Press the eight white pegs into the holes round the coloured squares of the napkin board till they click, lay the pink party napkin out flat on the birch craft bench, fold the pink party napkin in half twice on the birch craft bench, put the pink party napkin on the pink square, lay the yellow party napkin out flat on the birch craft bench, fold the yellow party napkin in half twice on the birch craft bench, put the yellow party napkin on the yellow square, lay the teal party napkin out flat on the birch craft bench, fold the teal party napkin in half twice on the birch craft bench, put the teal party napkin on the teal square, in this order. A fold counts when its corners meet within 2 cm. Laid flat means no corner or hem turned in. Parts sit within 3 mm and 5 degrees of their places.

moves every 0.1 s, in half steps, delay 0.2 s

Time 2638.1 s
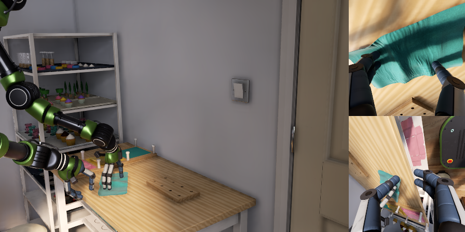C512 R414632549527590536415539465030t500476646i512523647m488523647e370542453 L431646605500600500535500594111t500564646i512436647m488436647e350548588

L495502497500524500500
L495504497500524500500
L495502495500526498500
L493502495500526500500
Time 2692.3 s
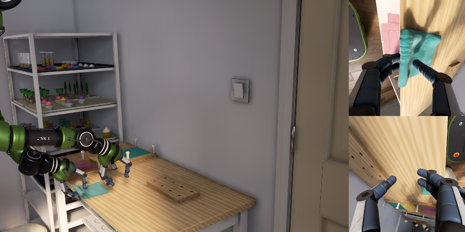C512 R444625560515592537410528467044t500469646i512530647m488530647e356551482 L400645581541586528572450548024t500521645i512480647m488480646e305555594

hold
Lt500495500i500505500m500505500
hold
Li500505500m500505500
Lt500495500i500505500m500505500
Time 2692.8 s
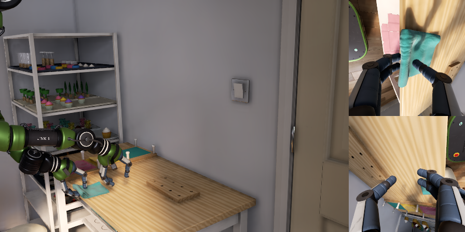C512 R444625560515592537410528467044t500469646i512530647m488530647e356551482 L400645581541587528572450548020t500519645i512482647m488482647e305555594

Lt500495500i500505500m500505500
Li500505500m500505500
Lt500495500i500505500m500505500
Lt500495500i500505500m500505500
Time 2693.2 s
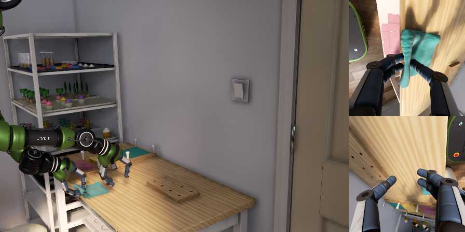C512 R444625560515592537410528467044t500469646i512530647m488530647e356551482 L400645581541587528572450548009t500513645i512488647m488487647e305555594

Lt500495500i500505500m500505500
Lt500495500i500506500m500505500
Lt500494500i500506500m500506500
Lt500498499i500507499m500507499
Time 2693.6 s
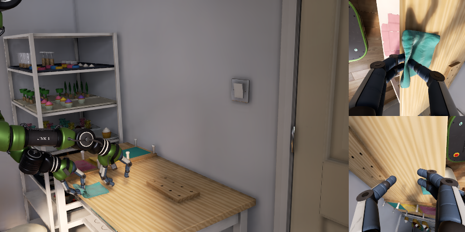C512 R444625560515592537410528467044t500469646i512530647m488530647e356551482 L400645581541587528572450548001t500510646i512492647m488492647e305555594

Li500507499m500508499
Lt500492497i500507497m500506497
Lt500488495i500508496m500507496
Lt500485494i500509495m500509495
